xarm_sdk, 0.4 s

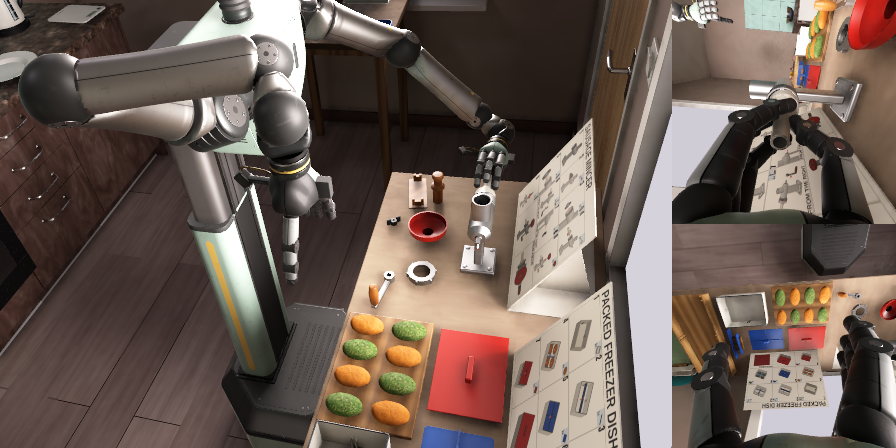R 310 -453 475, 0 0 -100, 0 100 0, 126, tips 0 -75 145, 23 74 147, 0 74 147, -23 74 147. L 564 135 141, -9 -100 2, 0 -2 -100, 13, tips 0 13 146, 23 4 143, 0 -17 148, -23 5 143. Base. Camera 613 -1110 1154, -26 69 -67, 96 25 -11
right.set_servo_cartesian([310.0, -453.1, 474.8, 179.9, -0.1, -180.0])
right.set_gripper_position(850)
right.move_thumb(0.0, -75.3, 145.1)
right.move_index(23.0, 73.6, 146.7)
right.move_middle(0.0, 73.6, 146.7)
right.move_ring(-23.0, 73.6, 146.7)
left.set_servo_cartesian([563.7, 135.2, 141.0, -88.7, 0.0, 175.1])
left.set_gripper_position(87)
left.move_thumb(0.0, 13.4, 145.6)
left.move_index(23.0, 4.2, 143.4)
left.move_middle(0.0, -17.3, 147.8)
left.move_ring(-23.0, 4.6, 143.3)
base.move(0.0, 0.0, 0.0)

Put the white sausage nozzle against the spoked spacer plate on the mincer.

right.set_servo_cartesian([309.9, -452.8, 474.9, 180.0, -0.1, -179.9])
left.set_servo_cartesian([563.0, 125.2, 141.4, -88.7, 0.0, 175.1])
left.set_gripper_position(1)
left.move_thumb(0.0, 2.3, 141.5)
left.move_index(23.0, 3.5, 144.1)
left.move_middle(0.0, 3.3, 139.1)
left.move_ring(-23.0, 4.6, 144.3)
